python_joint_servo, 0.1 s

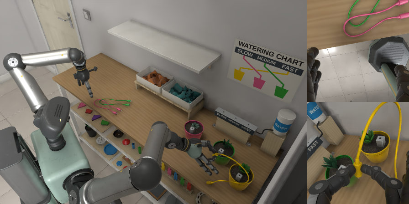R joints 146 33 -139 115 -72 -24 -58, 648 -348 168, 74 -45 -49, -63 -71 -30, 6, tips 0 -12 144, 23 87 141, 0 12 146, -23 87 141. L joints 17 144 -6 120 -73 52 -153, 327 454 168, 0 0 -100, 0 -100 0, 126, tips 0 76 145, 23 -74 147, 0 -74 147, -23 -74 147. Torso joints 507. Base. Camera 86 -764 1107, 38 63 -68, 85 -53 -3
right.servo_j([2.556, 0.579, -2.429, 2.012, -1.258, -0.423, -1.020])
right.gripper.move(0.006)
right.move_thumb(0.000, -0.012, 0.144)
right.move_index(0.023, 0.087, 0.141)
right.move_middle(0.000, 0.012, 0.146)
right.move_ring(-0.023, 0.087, 0.141)
left.servo_j([0.293, 2.505, -0.103, 2.091, -1.269, 0.899, -2.674])
left.gripper.move(0.126)
left.move_thumb(0.000, 0.076, 0.145)
left.move_index(0.023, -0.074, 0.147)
left.move_middle(0.000, -0.074, 0.147)
left.move_ring(-0.023, -0.074, 0.147)
torso.move(0.507)
base.move(0.000, 0.000, 0.000)

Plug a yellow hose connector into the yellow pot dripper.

right.servo_j([2.532, 0.626, -2.461, 2.016, -1.243, -0.569, -1.126])
right.gripper.move(0.000)
right.move_thumb(0.000, 0.013, 0.130)
right.move_middle(0.000, -0.028, 0.119)
left.servo_j([0.293, 2.505, -0.102, 2.092, -1.270, 0.899, -2.673])
